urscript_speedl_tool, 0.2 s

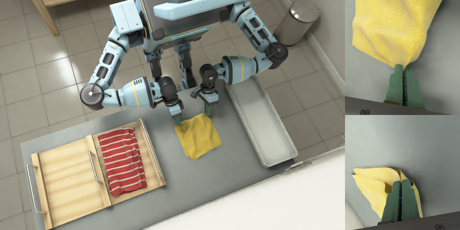R 73 1174 401, 27 82 -50, -24 56 79, 2. L 216 1172 455, 9 82 -56, -37 55 75, 3. Base. Camera 1205, 4 94 35, 100 -4 0

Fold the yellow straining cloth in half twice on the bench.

speedl(in_tool([-0.002, 0.049, 0.009, 0.04, -0.01, -0.02]), a=5) # right
rq_move(255) # right
speedl(in_tool([-0.006, 0.047, 0.008, 0.04, 0.02, 0.01]), a=5) # left
rq_move(247) # left
set_base([0.000, 0.000, 0.00])
